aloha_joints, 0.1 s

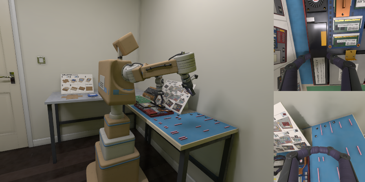R joints 118 62 -100 120 -66 -11 -108, 489 -320 213, 62 16 -77, -15 -93 -32, 0, tips 0 -6 129, 0 4 129. L joints 98 -13 -110 52 -75 17 156, 446 27 39, 1 -2 -100, -100 2 -1, 39, tips 0 26 145, 0 -29 146. Torso joints 449. Base. Camera -288 -981 400, 43 88 -19, 90 -43 4
[1.703, -0.232, -1.914, 0.906, -1.309, 0.292, 2.715, 0.31, 0.000, 0.026, 0.145, 0.000, -0.029, 0.146, 2.062, 1.086, -1.753, 2.088, -1.147, -0.190, -1.876, 0.00, 0.000, -0.006, 0.129, 0.000, 0.004, 0.129, 0.449, 0.000, 0.000, 0.000]

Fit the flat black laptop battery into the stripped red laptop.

[1.700, -0.235, -1.917, 0.901, -1.308, 0.292, 2.714, 0.19, 0.000, -0.004, 0.132, 0.000, 0.017, 0.122, 2.061, 1.086, -1.753, 2.088, -1.147, -0.190, -1.876, 0.00, 0.000, 0.010, 0.117, 0.000, -0.020, 0.109, 0.449, 0.000, 0.000, 0.000]
